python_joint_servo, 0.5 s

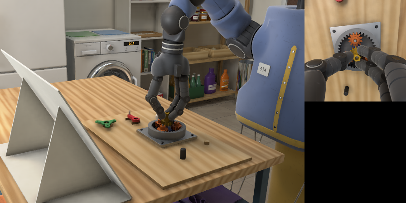R joints 137 11 -122 113 -56 33 15, 640 40 84, 2 -5 -100, -99 12 -3, 4, tips 0 -15 177, 15 13 178, -15 11 178. Torso joints 480. Camera 1212 891 450, -50 -81 -31, -86 51 3
arm.servo_j([2.390, 0.200, -2.123, 1.980, -0.982, 0.582, 0.265])
arm.gripper.move(0.004)
arm.move_thumb(0.000, -0.015, 0.177)
arm.move_index(0.015, 0.013, 0.178)
arm.move_middle(-0.015, 0.011, 0.178)
torso.move(0.480)

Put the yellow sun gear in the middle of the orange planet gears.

arm.servo_j([2.379, 0.199, -2.124, 1.985, -0.979, 0.567, 0.271])
arm.gripper.move(0.000)
arm.move_thumb(0.000, -0.012, 0.175)
arm.move_index(0.015, 0.010, 0.177)
arm.move_middle(-0.015, 0.008, 0.177)
